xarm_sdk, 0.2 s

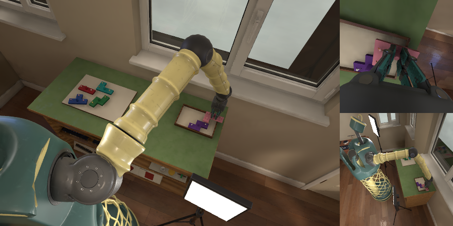R 668 -721 79, 1 -2 -100, -37 -93 2, 14. Base. Camera -121 -402 1200, 57 -2 -82, 4 -100 6
arm.set_servo_cartesian([668.2, -721.2, 78.6, 179.1, -0.8, -21.6])
arm.set_gripper_position(109)
base.move(0.0, 0.0, 0.0)

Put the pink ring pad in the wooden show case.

arm.set_servo_cartesian([690.8, -701.2, 77.8, 179.1, -0.8, -19.6])
arm.set_gripper_position(0)
base.move(0.0, 0.0, -1.4)
